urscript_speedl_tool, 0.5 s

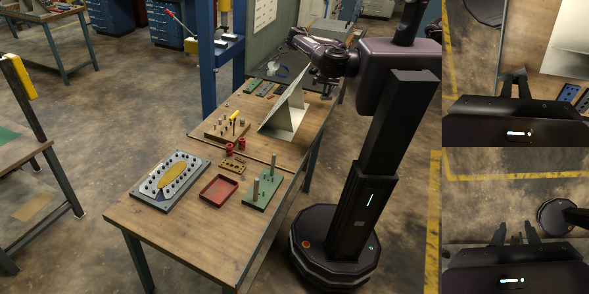R 1092 751 1461, 17 98 -9, -45 0 -90, 40. L 602 874 1546, 0 100 0, -93 0 38, 12. Base. Camera 1826, -1 63 77, 100 2 0

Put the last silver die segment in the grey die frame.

speedl(in_tool([0.000, 0.001, 0.000, 0.00, 0.00, 0.00]), a=5) # right
rq_move(163) # right
speedl(in_tool([0.141, -0.009, -0.003, -0.02, -0.01, 0.04]), a=5) # left
rq_move(255) # left
set_base([0.000, 0.000, 0.000])
